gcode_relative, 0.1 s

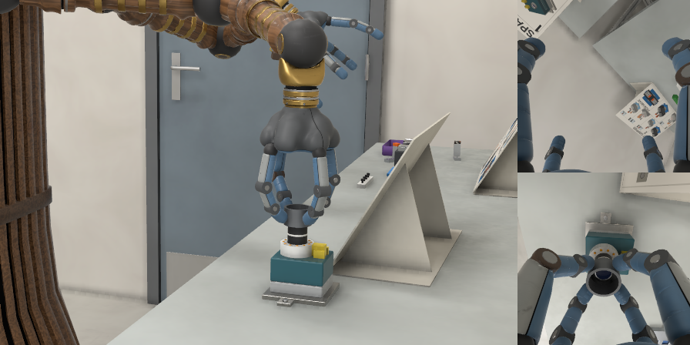R 756 -391 995, 0 0 -100, 73 -68 0, 44, tips 0 -31 178, 31 0 178, 0 32 178, -32 0 178. L 707 302 1189, 77 7 -64, -64 -3 -77, 195, tips 0 110 179, 110 0 179, 0 -110 179, -110 0 179. Camera 1080 -1786 1341, -27 94 -19, 96 28 2

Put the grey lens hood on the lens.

T1 G91 G1 X-0.4 Y0.3 Z0.0 A0.0 B0.1 C-0.1 S46.7
T1 M100 (thumb) 0.0 -2.2 0.3
T1 M100 (index) 1.0 -0.1 0.2
T1 M100 (middle) 0.1 1.0 0.2
T1 M100 (ring) -1.0 0.0 0.2
